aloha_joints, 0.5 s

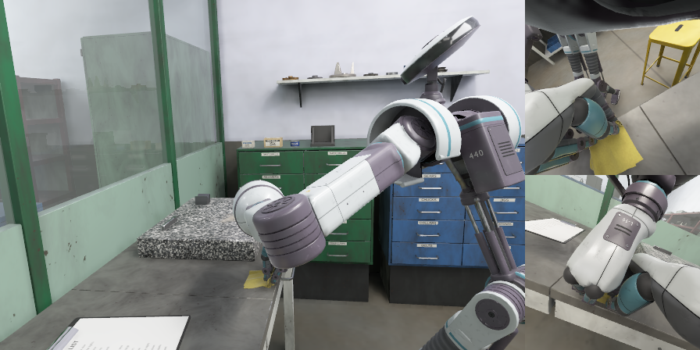R joints 87 -6 -101 109 -164 70 -94, 378 434 871, 0 29 -96, 72 66 21, 0, tips 22 47 154, 26 66 156, 9 56 78. L joints -17 72 26 129 88 -97 -104, 332 478 873, 13 26 -96, 71 65 27, 0, tips 21 -46 155, 25 -66 155, 9 -56 78. Torso joints 473. Camera -533 1104 1401, 80 -56 -19, -58 -81 -4
[-0.299, 1.261, 0.453, 2.256, 1.540, -1.691, -1.818, 0.00, 0.021, -0.046, 0.155, 0.025, -0.066, 0.155, 0.009, -0.056, 0.078, 1.526, -0.098, -1.767, 1.908, -2.857, 1.215, -1.641, 0.00, 0.022, 0.047, 0.154, 0.026, 0.066, 0.156, 0.009, 0.056, 0.078, 0.473]

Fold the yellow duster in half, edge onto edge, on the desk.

[-0.306, 1.248, 0.479, 2.283, 1.546, -1.711, -1.800, 0.14, 0.021, -0.031, 0.153, 0.023, -0.086, 0.155, 0.009, -0.054, 0.092, 1.484, -0.087, -1.706, 1.926, -2.812, 1.254, -1.725, 0.15, 0.022, 0.030, 0.153, 0.023, 0.086, 0.155, 0.009, 0.054, 0.092, 0.472]
